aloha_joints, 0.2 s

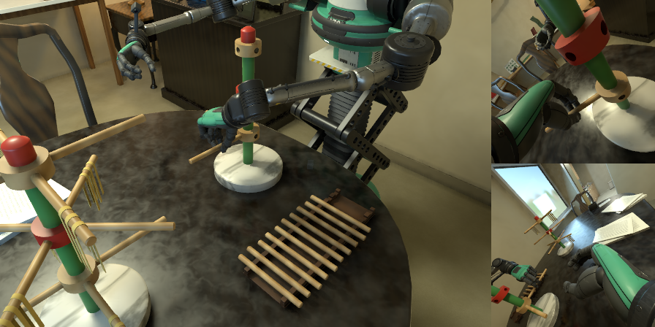R joints 63 51 -52 58 145 -57 -6, 638 -249 220, -11 96 -27, 99 11 1, 30, tips 15 24 124, 24 69 126, 6 69 125, -10 40 67, -21 39 59. L joints 87 27 -84 53 125 -66 -74, 618 81 131, 2 -15 -99, -4 99 -15, 7, tips 15 -36 124, 24 -58 125, 6 -57 125, -11 -43 56, -22 -42 51. Torso joints 230. Base. Camera 1019 674 627, -50 -61 -61, -78 63 0
[1.519, 0.479, -1.465, 0.933, 2.177, -1.152, -1.284, 0.07, 0.015, -0.036, 0.124, 0.024, -0.058, 0.125, 0.006, -0.057, 0.125, -0.011, -0.043, 0.056, -0.022, -0.042, 0.051, 1.102, 0.883, -0.915, 1.020, 2.531, -0.993, -0.113, 0.32, 0.015, 0.024, 0.124, 0.024, 0.069, 0.126, 0.006, 0.069, 0.125, -0.010, 0.040, 0.067, -0.021, 0.039, 0.059, 0.230, 0.000, 0.000, 0.000]

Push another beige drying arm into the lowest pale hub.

[1.522, 0.505, -1.473, 0.991, 2.161, -1.137, -1.250, 0.00, 0.016, -0.046, 0.121, 0.023, -0.054, 0.124, 0.006, -0.051, 0.122, -0.011, -0.043, 0.056, -0.021, -0.041, 0.052, 1.102, 0.883, -0.915, 1.021, 2.531, -0.993, -0.113, 0.31, 0.015, 0.024, 0.124, 0.024, 0.069, 0.126, 0.006, 0.069, 0.126, -0.010, 0.040, 0.067, -0.021, 0.039, 0.059, 0.230, 0.000, 0.000, 0.000]
